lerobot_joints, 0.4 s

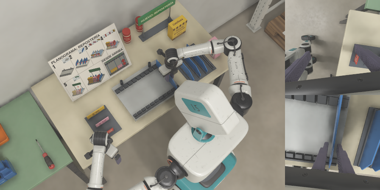R joints 87 47 -97 101 -93 82 -117, 466 -224 74, 0 0 -100, -14 -99 0, 24. L joints 93 77 -79 124 -82 101 -32, 349 331 198, 0 0 -100, 99 16 0, 128. Torso joints 406. Base. Camera -87 448 1852, 30 -25 -92, -69 -72 -3
{"right_j1.pos": 87.4, "right_j2.pos": 46.7, "right_j3.pos": -96.9, "right_j4.pos": 100.6, "right_j5.pos": -93.5, "right_j6.pos": 81.7, "right_j7.pos": -117.4, "right_grip.pos": 19, "left_j1.pos": 92.7, "left_j2.pos": 76.7, "left_j3.pos": -79.3, "left_j4.pos": 124.5, "left_j5.pos": -81.8, "left_j6.pos": 100.7, "left_j7.pos": -32.3, "left_grip.pos": 100, "t1.pos": 405.6, "forward.pos": 0.0, "left.pos": 0.0, "turn_left.pos": 0.0}

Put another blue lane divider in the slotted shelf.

{"right_j1.pos": 91.0, "right_j2.pos": 47.5, "right_j3.pos": -94.6, "right_j4.pos": 101.9, "right_j5.pos": -90.2, "right_j6.pos": 86.1, "right_j7.pos": -117.4, "right_grip.pos": 19, "left_j1.pos": 92.7, "left_j2.pos": 76.7, "left_j3.pos": -79.3, "left_j4.pos": 124.5, "left_j5.pos": -81.8, "left_j6.pos": 100.7, "left_j7.pos": -32.3, "left_grip.pos": 100, "t1.pos": 405.7, "forward.pos": 0.0, "left.pos": 0.0, "turn_left.pos": 0.0}
